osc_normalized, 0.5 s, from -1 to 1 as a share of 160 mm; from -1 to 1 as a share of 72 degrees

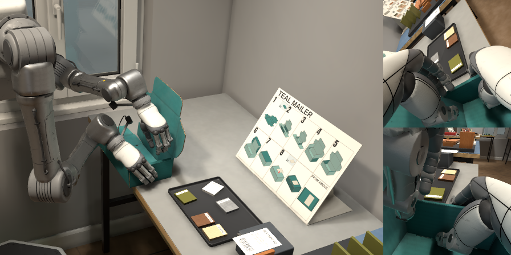R 448 -254 770, 54 -25 -80, -20 -96 17, 11, tips 15 31 134, 25 57 135, 6 58 135, -12 57 131. L 481 -222 853, 19 -1 -98, -8 100 -2, 26, tips 15 -29 134, 25 -72 135, 6 -71 135, -11 -71 132. Base. Camera -361 -1423 1775, 55 67 -50, 80 -60 8

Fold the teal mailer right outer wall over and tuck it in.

[0.000, -0.003, -0.001, 0.000, 0.000, 0.000, 1.00, -0.008, 0.021, -0.002, -0.005, -0.031, -0.009, 0.000, -0.021, -0.006, 0.000, -0.007, -0.005, -0.033, -0.181, -0.077, 0.000, 0.000, 0.000, 0.59, 0.003, -0.005, 0.005, 0.000, 0.013, -0.003, 0.002, 0.015, -0.003, 0.000, 0.000, 0.000, 0.000, 0.000, 0.000]
